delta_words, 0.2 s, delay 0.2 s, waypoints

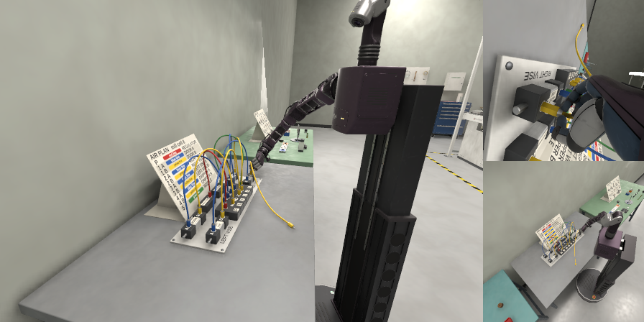R 56 468 1265, -80 56 -21, 26 0 -97, 0, tips 15 30 90, 16 50 91, 5 37 58, -8 34 51, -18 34 46. Base. Camera 541, 1 31 95, 100 -2 0

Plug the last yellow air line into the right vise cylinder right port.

R right 10 up 15 tipaway 0 open 10t500493501i499506500m500500503r500499505l500499503 B500500500
